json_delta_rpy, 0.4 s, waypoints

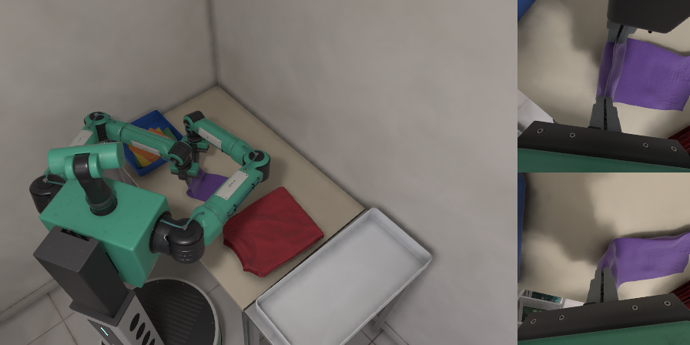R 570 -13 93, -27 -4 -96, 15 -99 0, 2. L 467 -27 94, 11 2 -99, 15 -99 0, 2. Base. Camera -449 -680 1543, 58 21 -79, 34 -94 0

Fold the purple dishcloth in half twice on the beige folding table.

{"right": {"position": {"x": -2.1, "y": 17.6, "z": -20.2}, "grip": 0.01}, "left": {"position": {"x": 0.8, "y": 15.5, "z": -8.8}, "rotation": {"roll": 0.0, "pitch": 0.1, "yaw": 0.0}}, "base": {"forward": 0.0, "left": -0.1, "turn_left": 0.0}}
